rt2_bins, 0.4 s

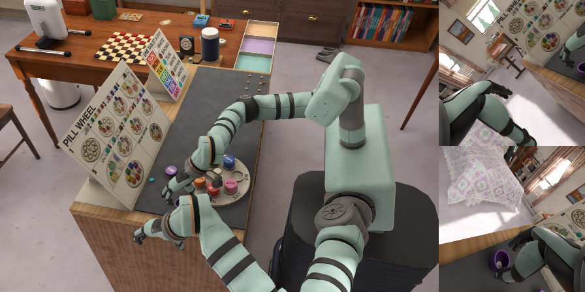R 560 167 52, 0 0 -100, 89 46 0, 47, tips 13 9 105, 18 69 105, 4 69 105. L 540 360 150, 0 -1 -100, -100 0 0, 81, tips 13 11 103, 18 -87 105, 3 -89 105. Camera 325 713 881, 15 -68 -72, -98 -22 1

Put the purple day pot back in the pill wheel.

0 128 129 112 128 128 128 141 128 133 128 128 123 128 128 123 128 128 128 128 128 128 128 0 128 128 128 128 128 128 128 128 128
